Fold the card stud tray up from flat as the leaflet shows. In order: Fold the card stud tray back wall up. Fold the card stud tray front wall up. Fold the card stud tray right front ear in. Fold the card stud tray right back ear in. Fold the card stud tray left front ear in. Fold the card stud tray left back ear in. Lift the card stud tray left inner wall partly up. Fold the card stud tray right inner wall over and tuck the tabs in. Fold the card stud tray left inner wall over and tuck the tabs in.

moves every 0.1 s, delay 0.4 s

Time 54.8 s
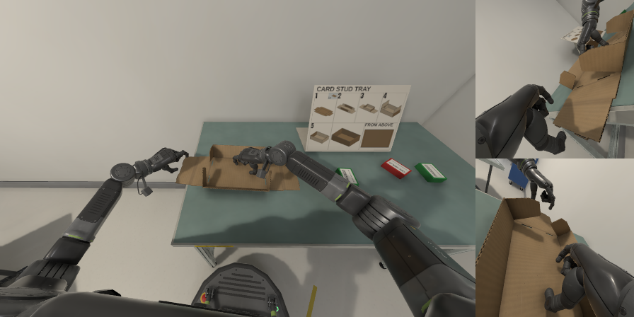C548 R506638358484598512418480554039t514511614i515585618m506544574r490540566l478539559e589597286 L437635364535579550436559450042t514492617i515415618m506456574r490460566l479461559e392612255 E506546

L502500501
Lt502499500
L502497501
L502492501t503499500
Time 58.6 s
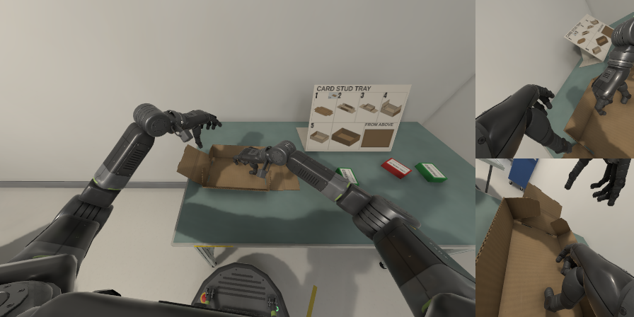C548 R506638358484598512418480554038t515511614i515585618m506544574r490540566l478539559e588597286 L473597367522594526440534428085t515509624i520397625m504421623r488434618l477450600e401599289 E506546

hold
R501501499500500502500 L510509508500499500500
R502489499501500503500t501499502 L520517516501498500500
R506474500502501505500t501498502 L527524520
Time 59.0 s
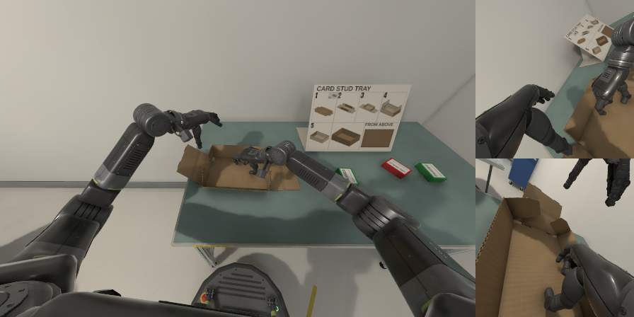C548 R506638358484598512418480554038t515511614i515585618m506544574r490540566l478539559e588597286 L473597367522594526440534428096t515512623i521396625m504395625r487394622l472397603e401599289 E506546

R512461500504503506500t500498501 L526523518501498499500
R519456498505504507500 L522527513501498499500
R523456497506505508500t499498500e527489489 L517532509501497500500
R532463498506506508500t500499500 L509536506501497500500
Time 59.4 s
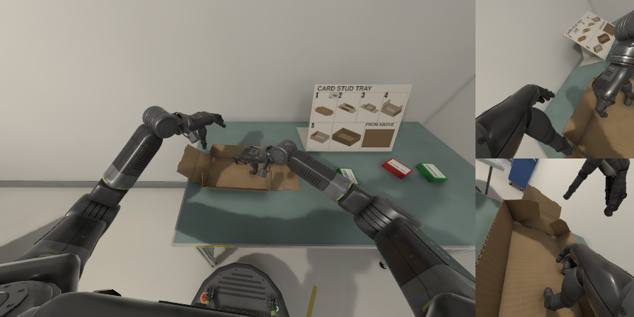C548 R506637357483598511418480554038t515511616i515585618m506544574r490540566l478539559e590597285 L476601370522594526441534427096t515512623i521396625m504394625r487393621l472396602e405601289 E506546

R540472498506507508500 L504538504501497500500
R547485497506507508500 L500540502501497500500
R550493496507506507500 L500538500500497500500
R551502495508506505500 L500531499
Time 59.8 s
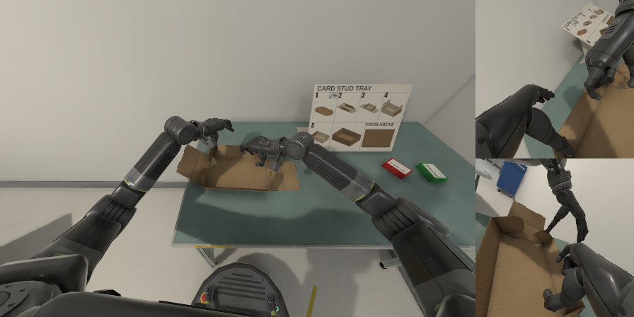C548 R513619358474595520425468557041t515509617i515585618m506544574r490540566l478539559e598594282 L485613376522594528443535426096t515512623i521396625m504394625r487393621l472396602e413605291 E506546

R550506494508507504500 L500522499
R549511493509507502500 L500516498501503500500
R548513494509506501500 L501513498501506500500
R546517494509506500500 L502512496500511500500
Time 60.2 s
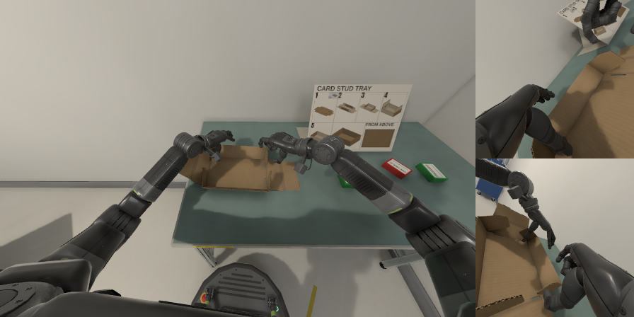C548 R531614357468590531434455560041t515509617i515585618m506544574r490540566l478539559e611592271 L485629377521593529446536423096t515512623i521396625m504394625r487393621l472396602e416611286 E506546

R544522495509506500500 L503515495499515500500
R532532497507505499500 L503515494500517500500
R518537499505503499500 L503515494500518500500
R506528500 L503515493500519500500
